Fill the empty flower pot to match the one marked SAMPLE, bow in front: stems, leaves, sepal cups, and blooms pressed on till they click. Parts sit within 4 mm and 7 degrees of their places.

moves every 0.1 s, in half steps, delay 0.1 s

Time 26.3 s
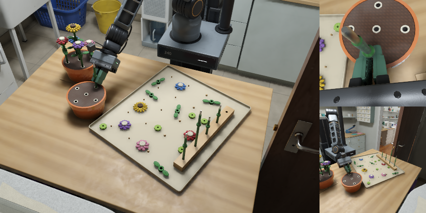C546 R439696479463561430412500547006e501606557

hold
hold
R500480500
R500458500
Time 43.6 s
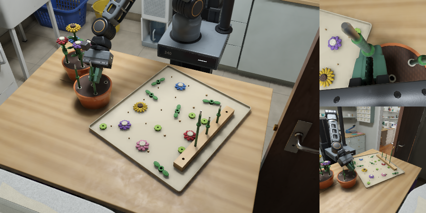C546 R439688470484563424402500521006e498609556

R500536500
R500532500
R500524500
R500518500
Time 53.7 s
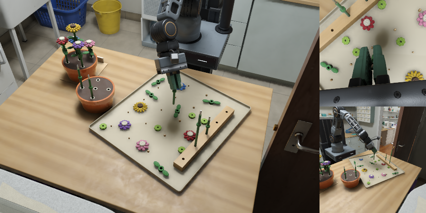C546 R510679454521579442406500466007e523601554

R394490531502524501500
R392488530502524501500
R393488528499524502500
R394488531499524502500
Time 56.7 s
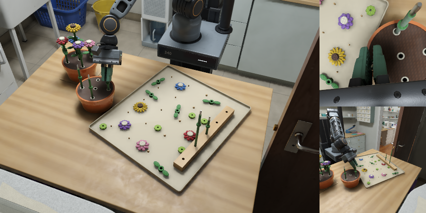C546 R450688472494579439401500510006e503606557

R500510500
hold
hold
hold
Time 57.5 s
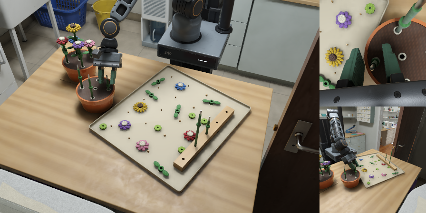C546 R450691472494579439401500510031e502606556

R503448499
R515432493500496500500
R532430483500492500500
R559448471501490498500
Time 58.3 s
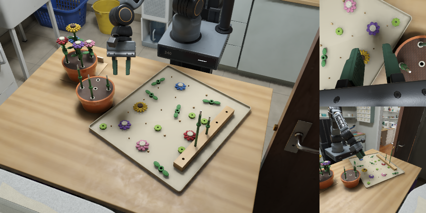C546 R468674463501579439400500499031e512601559

R597506453498484499500
R598508454500486500500
R597506455500486500500
R597506455500484500500
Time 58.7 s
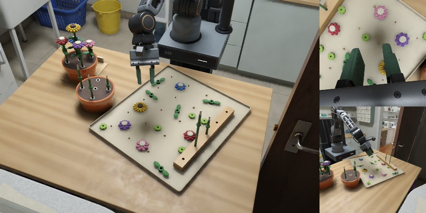C546 R493675452509579440401500486031e519602553

R597506453500484500500
R597506453498486499500
R598506454498486499500
R597508455500486500500
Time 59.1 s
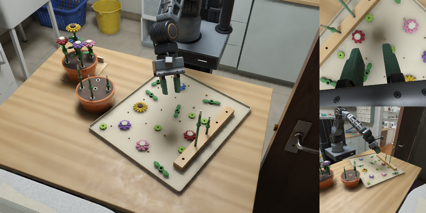C546 R514676441515579441403500475031e525605547

R596510454500486500500
R589512458498486499500
R580516462498488499500
R559520471501490498500
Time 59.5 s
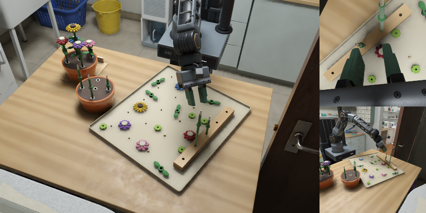C546 R532679432521579443406500466031e529609541

R540520481501492498500
R518516492
R506510497
R503506499
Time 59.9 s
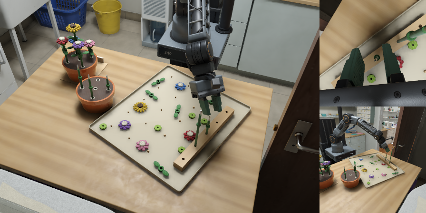C546 R542683428524579444408500461031e532614535

hold
hold
hold
R498522499499500502500
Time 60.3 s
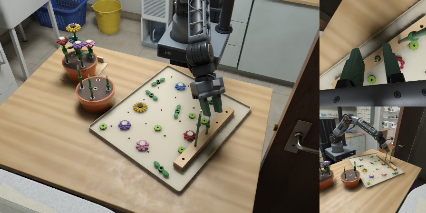C546 R542683428524579444408501461031e532614535

R498544499
R498552499
R500546500
R500538500
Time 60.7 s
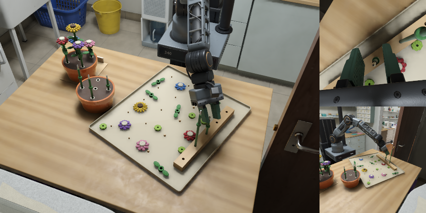C546 R542694428524579444408500461031e532617532

R500524500
R500512500
hold
hold
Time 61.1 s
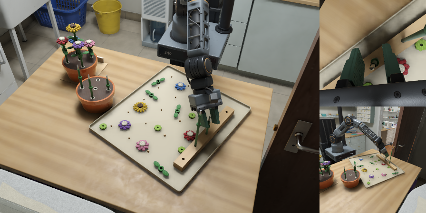C546 R542697427524579444408500461031e532618531

R500498500500500500468
hold
hold
hold
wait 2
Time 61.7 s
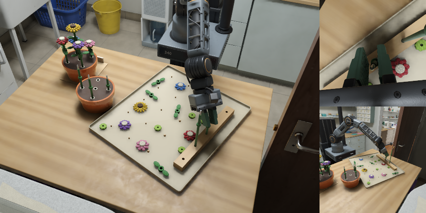C546 R542697427524579444408500461008e532618531

hold
hold
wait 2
R500478500
R496454503
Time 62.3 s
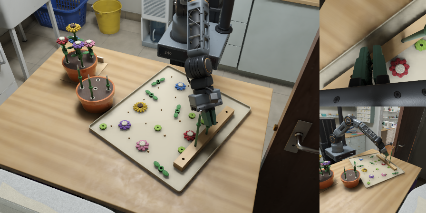C546 R542695427524579444408500461006e532617532

R477442517500504500500
R454446534500506500500
R434458546500508500500
R423472554500512500500
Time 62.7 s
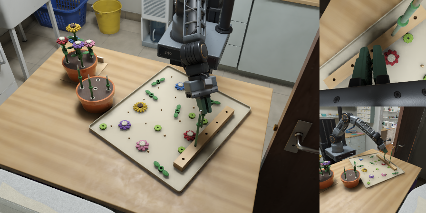C546 R536685432522579442407500463006e530612537

R416484557502512501500
R415488559502512501500
R415490560500514500500
R415490560500514500500
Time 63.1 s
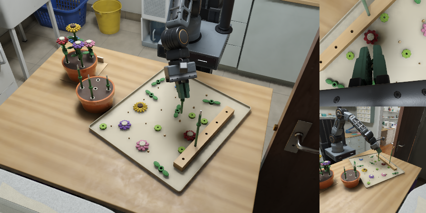C546 R515680447516579440403500474006e524603551

R415488559502514501500
R416488557502514501500
R415490559500514500500
R415490560500516500500
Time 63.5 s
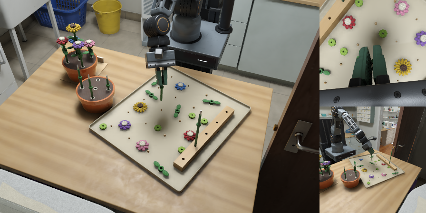C546 R497677460510579439401500484006e521599560

R415490559502516501500
R415488559502518501500
R413488559500518500500
R414488558500518500500
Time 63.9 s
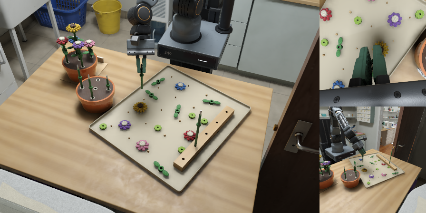C546 R478675473502579438400500497006e519597567

R412490552500518500500
R408492548502520501500
R404494538502520501500
R402496529500518500500
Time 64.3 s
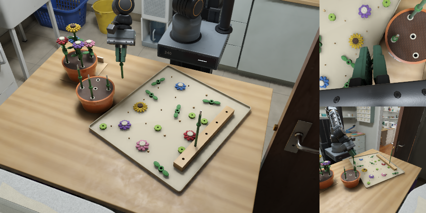C546 R458673484493579439401500511006e515597570

R407500515500516500500
R416506504500514500500
R439516499500510500500
R462522498500506500500
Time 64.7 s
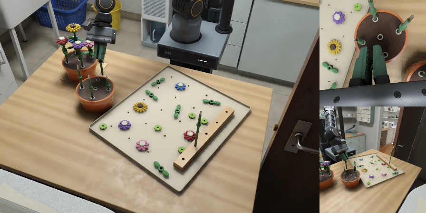C546 R441674486488579440402501521006e506600566

R482518499
R493512501
hold
R500502500
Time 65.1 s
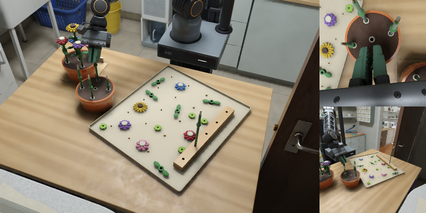C546 R438677486487579440402501522006e504602565

hold
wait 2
R500508500
R502514501
R502518501501500503500
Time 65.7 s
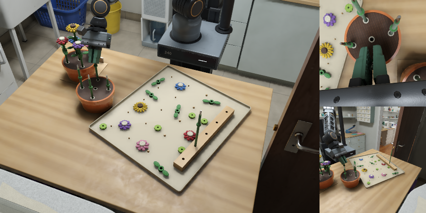C546 R438679486487579440402501522006e504602565

R500516500
R501508498500502500500
hold
hold
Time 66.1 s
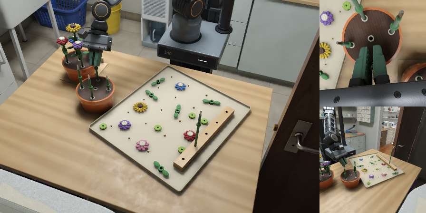C546 R438681486486579441403500523006e503602564

R500500500
hold
R500510500
R500526500
R498536499
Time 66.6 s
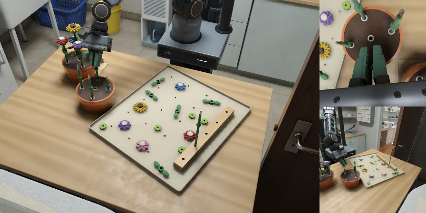C546 R438684486486579440403500523006e502603563

R498536499
R500530500
R500520500
R500512500500498500525
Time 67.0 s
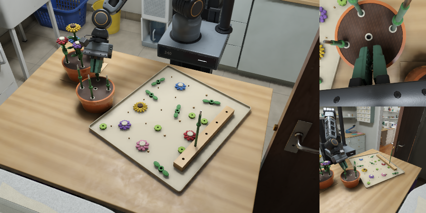C546 R438690486486579440403500523006e500605562

hold
hold
hold
hold
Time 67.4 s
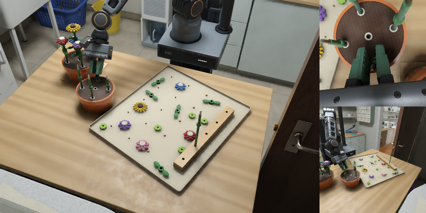C546 R438691486486579440402500522022e500605561

hold
R500500500
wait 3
R500476500
R502452501
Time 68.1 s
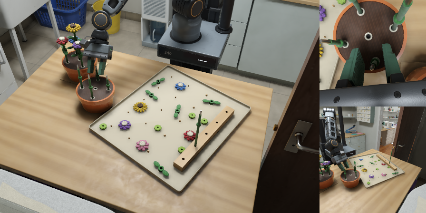C546 R438690486487579440402500522031e501604562

R511436504500496500500
R528438506503492499507
R556468515507482499500
R580506521510472499524
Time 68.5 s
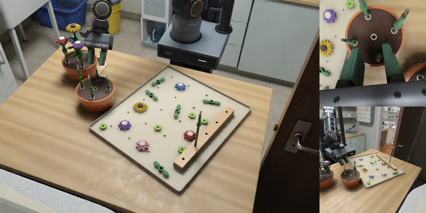C546 R441679487488579440402500519031e505601566

R586528522513468498500
R582536522513468498535
R576536519512468500500
R570536518511468501532
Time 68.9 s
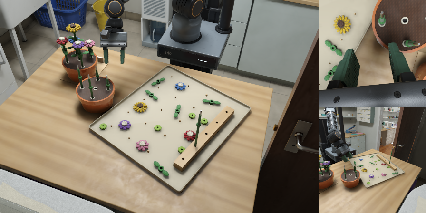C546 R461684492503585447400500494057e512598569

R569536520512466502500
R567534519512466502519
R567534519512468502500
R568536521511468501500
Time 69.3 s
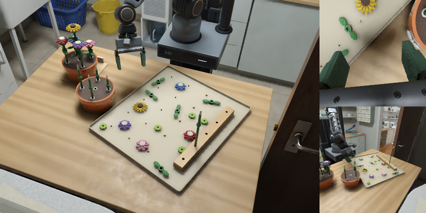C546 R474690495512589456404500472089e515597569

R568538521510468503500
R568540521509468505500
R566542520507470504500
R558542518505474503500
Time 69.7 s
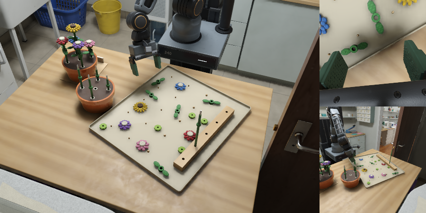C546 R491700500520592468415500447090e518597568

R545540513504482502500
R530532507502490501500
R516522504
R505512503
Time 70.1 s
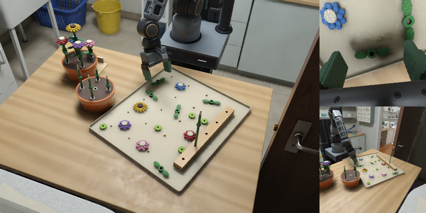C546 R500708503522593472422500438090e518598565

hold
R500502500
hold
R500500500500498500500
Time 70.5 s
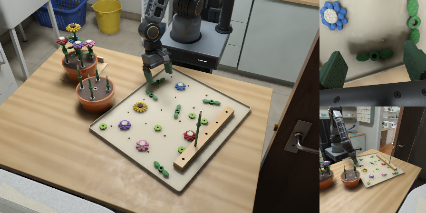C546 R500709503522593472422500438090e518598564

hold
R500500500
R500504500
R500520500500502500500
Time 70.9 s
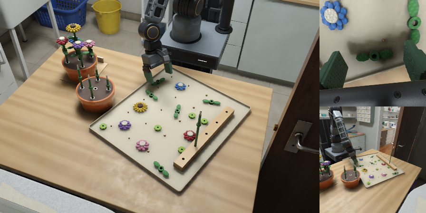C546 R500709503523593472422500437090e518598564

R499534502500504500500
R500534500
R500524500500502500500
R500512500
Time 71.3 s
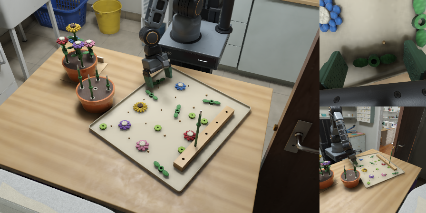C546 R500716503522593472421500439090e515600560

hold
hold
R500500500500500500480
hold
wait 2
